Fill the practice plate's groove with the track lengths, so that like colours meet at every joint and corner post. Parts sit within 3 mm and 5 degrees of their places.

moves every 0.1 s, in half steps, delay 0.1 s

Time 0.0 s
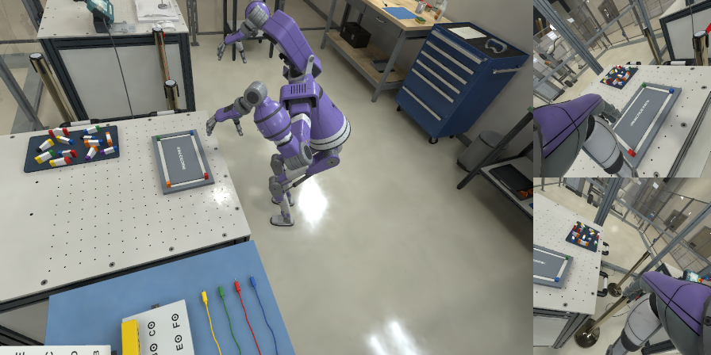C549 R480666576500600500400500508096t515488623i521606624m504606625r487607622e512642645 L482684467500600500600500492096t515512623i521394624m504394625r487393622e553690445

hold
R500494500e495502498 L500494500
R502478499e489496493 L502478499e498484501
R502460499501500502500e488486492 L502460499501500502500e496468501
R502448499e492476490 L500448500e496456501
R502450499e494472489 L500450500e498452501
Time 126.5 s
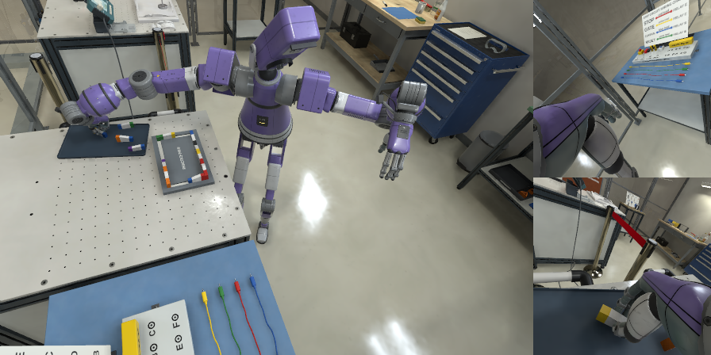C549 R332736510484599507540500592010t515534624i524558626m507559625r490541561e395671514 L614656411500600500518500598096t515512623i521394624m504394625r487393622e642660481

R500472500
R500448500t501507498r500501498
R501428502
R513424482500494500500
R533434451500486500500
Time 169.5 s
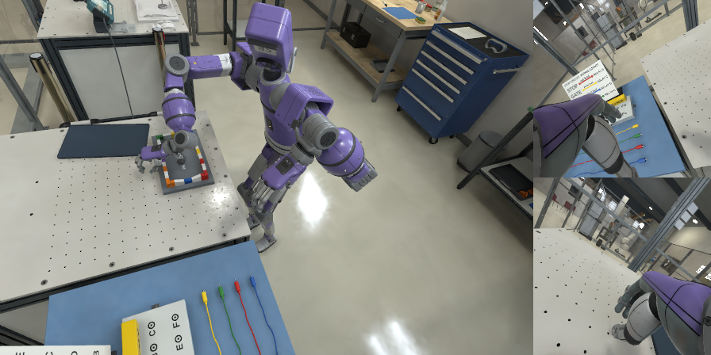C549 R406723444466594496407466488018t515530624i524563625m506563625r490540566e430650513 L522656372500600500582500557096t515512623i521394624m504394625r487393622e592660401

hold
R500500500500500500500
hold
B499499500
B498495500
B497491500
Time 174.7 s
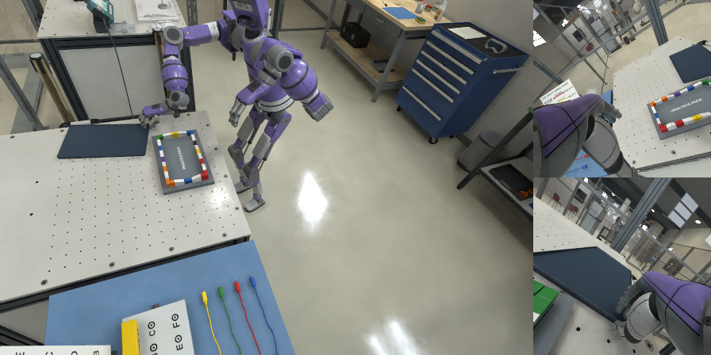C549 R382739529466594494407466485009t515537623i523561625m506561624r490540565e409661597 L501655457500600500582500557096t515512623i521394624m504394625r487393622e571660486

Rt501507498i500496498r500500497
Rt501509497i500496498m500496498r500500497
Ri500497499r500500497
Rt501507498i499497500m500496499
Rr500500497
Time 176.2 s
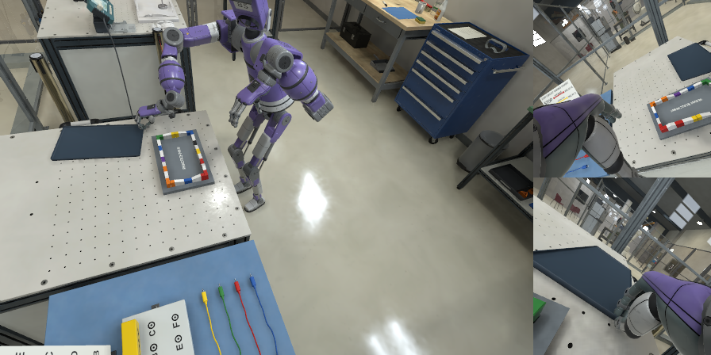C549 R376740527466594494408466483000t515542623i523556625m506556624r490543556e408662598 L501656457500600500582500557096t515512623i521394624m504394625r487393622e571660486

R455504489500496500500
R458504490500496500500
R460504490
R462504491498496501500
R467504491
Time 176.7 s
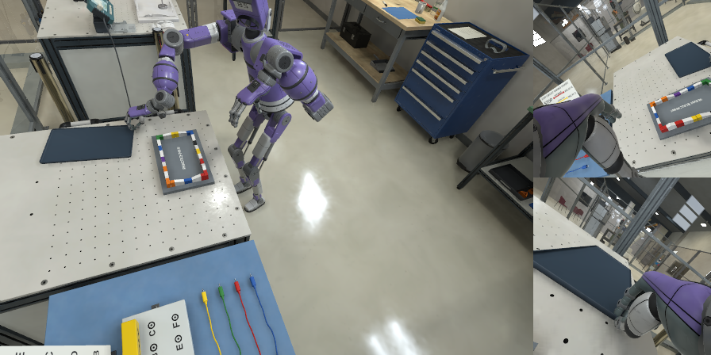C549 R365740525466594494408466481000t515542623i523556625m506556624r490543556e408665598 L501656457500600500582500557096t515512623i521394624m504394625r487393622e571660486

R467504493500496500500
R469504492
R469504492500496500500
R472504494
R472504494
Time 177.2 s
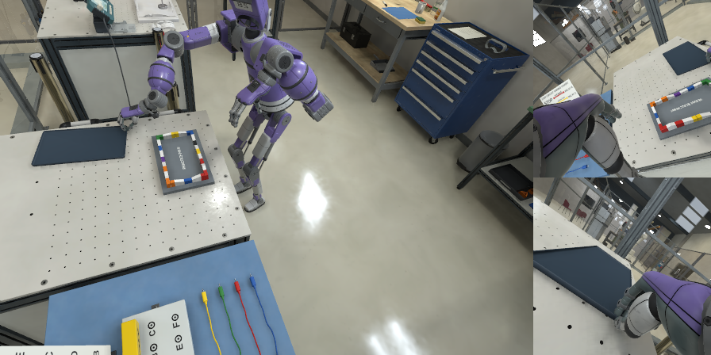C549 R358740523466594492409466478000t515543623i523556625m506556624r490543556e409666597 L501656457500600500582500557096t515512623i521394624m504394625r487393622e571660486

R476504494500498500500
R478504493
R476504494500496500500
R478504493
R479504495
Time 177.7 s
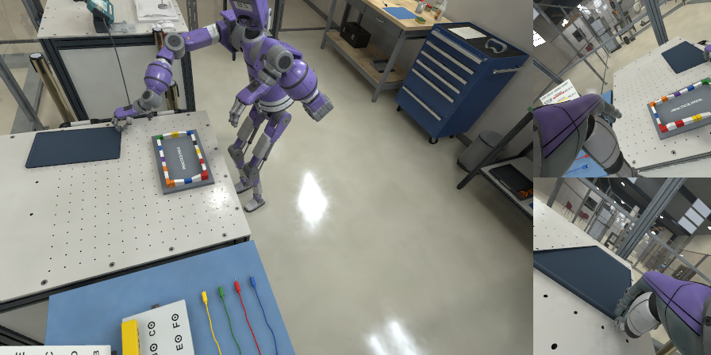C549 R352740521467594492409466475000t515543623i523556625m506556624r490543556e410668596 L501656457500600500582500557096t515512623i521394624m504394625r487393622e571660486

R479504495497498499500
R481504496
R486504497500498500500
R492504497
R495504498
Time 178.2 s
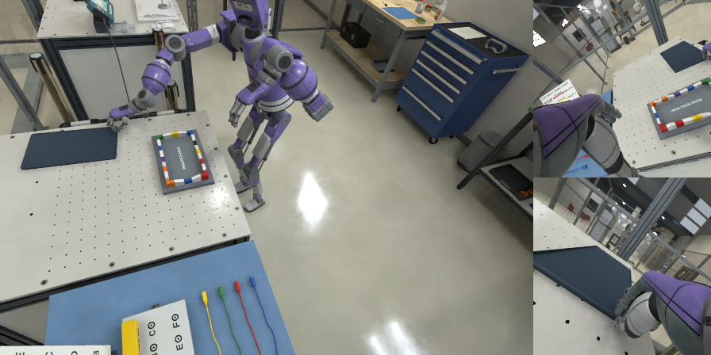C549 R348740520467594491410466474000t515542623i523556625m506556624r490543556e411670595 L501656457500600500582500557096t515512623i521394624m504394625r487393622e571660486

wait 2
R500500500
hold
Rt501511496i500494498m500494498
hold
Rt501509496i499495498
Rt500504498i499498499m500498499
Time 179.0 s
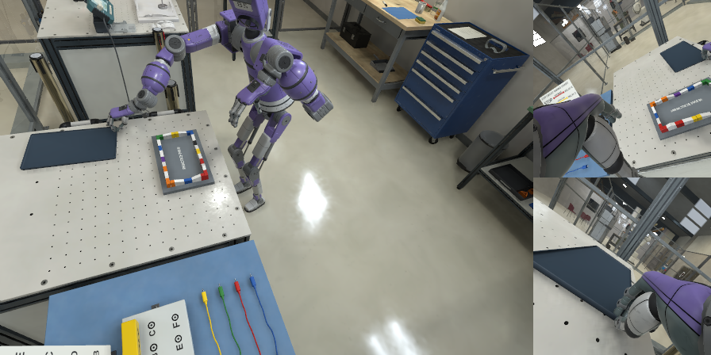C549 R348739520467594491410466474000t515542623i523556625m506556625r490543556e411670595 L501656457500600500582500557096t515512623i521394624m504394625r487393622e571660486

Rt500499500i499501500m500501500
Rt500499500i500502500m500502500
Rt500499500i500502500m500502500
Rt500498500i500502500m500502500
hold
Rt500498500i500499500
Ri500499500
hold
Rt500498501
R500502500
hold
Rt500497501i500501500
R500490500t500487501i500507500m500507500r500499503
R500472500t500482501i501509500m500508500r500498506
R497448499t500484501r500497507
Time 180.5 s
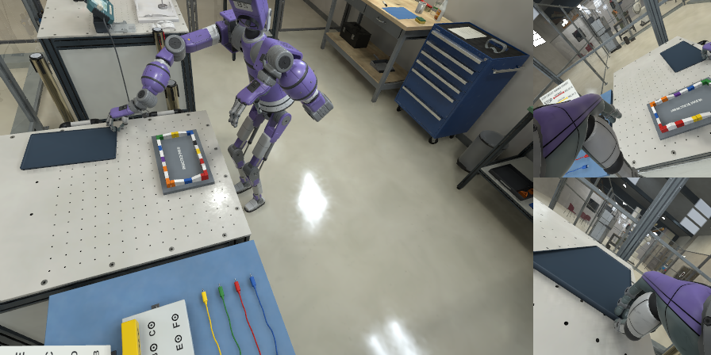C549 R348739520467594491410466474008t515537623i523560625m506561625r490542556e411669595 L501656457500600500582500557096t515512623i521394624m504394625r487393622e571660486

R500432500t500497501i501502501m500501501r500499506
R508420499502500493500t500497500i500505500m500505500r500500504
R523420498504500483500t500493500i500510500m500510500
R528416496507500478500t500487500i500516500m500516500r500500502
R532416494507500478500t500487500i500514500m500513500
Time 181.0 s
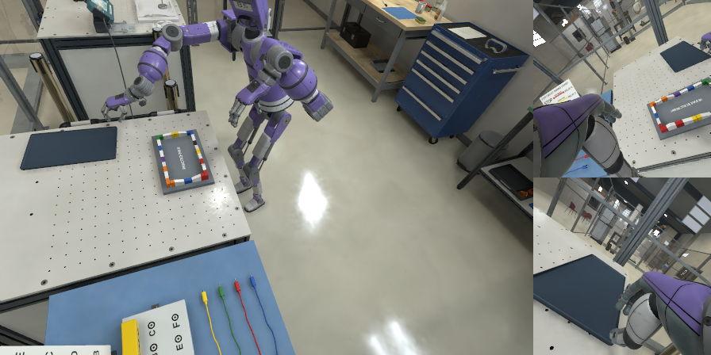C549 R350722520472596492408470474034t515522624i524571625m506571625r490540565e408657599 L501656457500600500582500557096t515512623i521394624m504394625r487393622e571660486

R530416495506500476500i500508500m500508500
R531420497506500476500
R527422498507500478500
R526430496507500480500
R520442497505500485500
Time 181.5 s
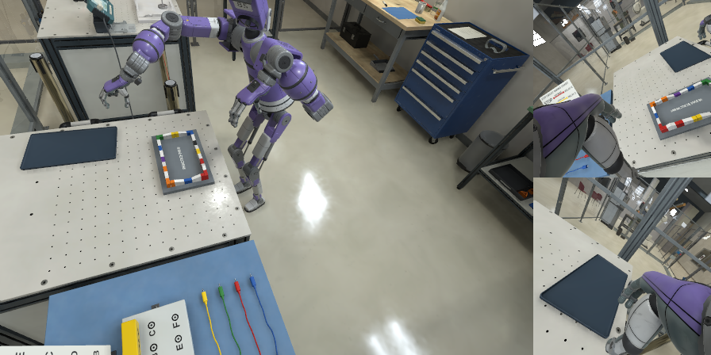C549 R359701519491600497404490473060t515509624i524584625m506584625r490540566e408645600 L501656457500600500582500557096t515512623i521394624m504394625r487393622e571660486

R518456495504500488500
R510476498
R504490500500500496500
R500498500
R498500501500500500500
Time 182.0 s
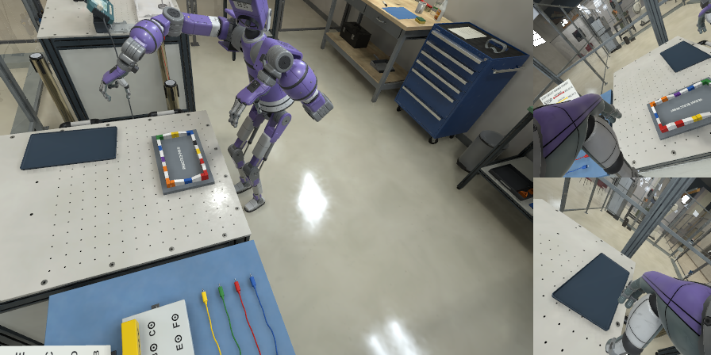C549 R363692519500600500404500473060t515509624i524584625m506584625r490540566e410641598 L501656457500600500582500557096t515512623i521394624m504394625r487393622e571660486

hold
hold
hold
hold
hold
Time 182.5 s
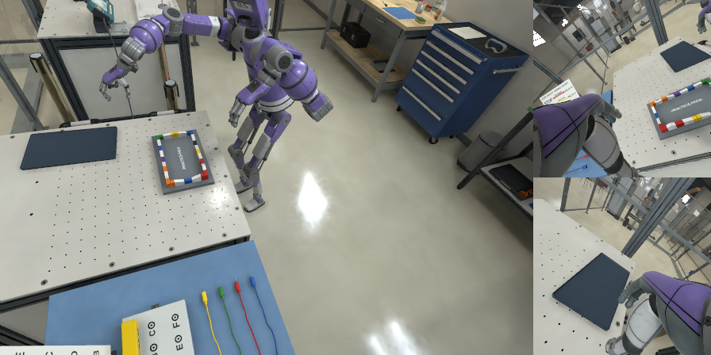C549 R363692519500600500404500472060t515509624i524584625m506584625r490540566e410641598 L501656457500600500582500557096t515512623i521394624m504394625r487393622e571660486

hold
hold
hold
hold
hold
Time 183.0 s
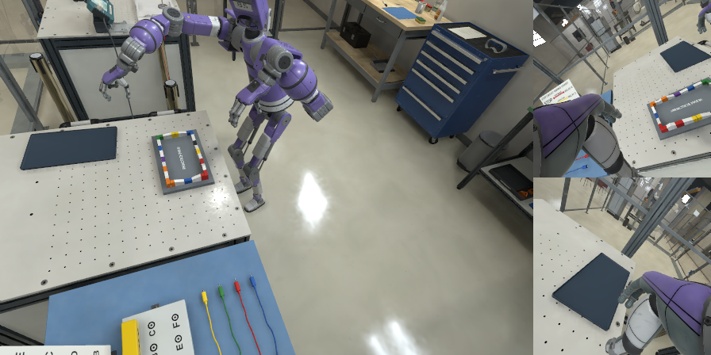C549 R363692519500600500404500473060t515509624i524584625m506584625r490540566e410641598 L501656457500600500582500557096t515512623i521394624m504394625r487393622e571660486

done
